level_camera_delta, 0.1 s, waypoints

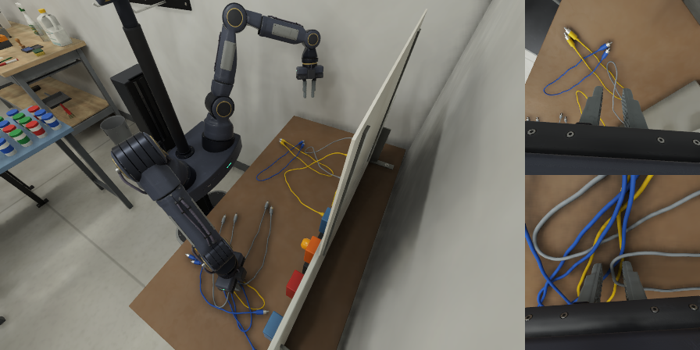R -131 832 245, 13 99 -5, 29 0 96, 25. L 177 595 989, 1 96 -29, 100 0 4, 25. Base. Camera 1652, -5 76 65, 100 6 0

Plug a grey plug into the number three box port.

R501472502500500500500 L500500500 B500500500
